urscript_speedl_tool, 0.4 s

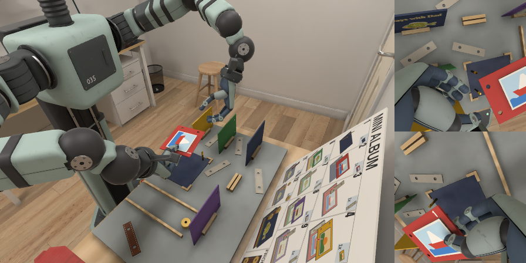R -88 402 420, 38 10 92, -4 100 -9, 1, tips 13 32 104, 18 45 105, 4 45 105, -11 44 102. L -1 378 544, -87 42 -25, -47 -86 21, 30, tips 12 -18 104, 18 -61 106, 4 -61 106, -11 -61 102. Base. Camera 534, -5 63 77, 100 8 0

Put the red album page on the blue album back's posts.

speedl(in_tool([-0.020, 0.061, 0.011, -0.35, 0.40, -0.18]), a=5) # right
rq_move(255) # right
set_thumb([0.000, 0.000, 0.000]) # right
set_index([0.000, 0.000, 0.000]) # right
set_middle([0.000, 0.000, 0.000]) # right
set_ring([0.000, 0.000, 0.000]) # right
speedl(in_tool([-0.130, 0.019, -0.040, 0.94, -0.28, 0.76]), a=5) # left
rq_move(160) # left
set_thumb([0.000, 0.000, 0.000]) # left
set_index([0.000, 0.000, 0.000]) # left
set_middle([0.000, 0.000, 0.000]) # left
set_ring([0.000, 0.000, 0.000]) # left
set_base([0.000, 0.000, 0.000])
